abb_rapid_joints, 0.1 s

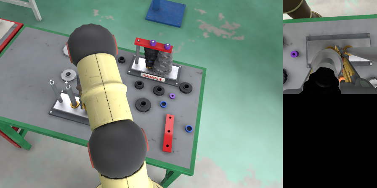R joints -35 36 31 77 13 52 23, 460 357 61, -33 -1 -94, -3 100 0, 41. Torso joints 280. Base. Camera 19 27 1007, 53 9 -85, 29 -96 7
MoveAbsJ [-34.6,35.9,31.4,77.3,12.9,52.2,23.4], vmax, fine, tool0;
g_MoveTo 41.2;
Set_torso [280.0];
Set_base [0.0,0.0,0.0];

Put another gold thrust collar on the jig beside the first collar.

MoveAbsJ [-34.6,35.9,31.4,77.3,12.6,52.3,23.7], vmax, fine, tool0;
g_MoveTo 54.8;
Set_base [0.0,-0.1,0.0];
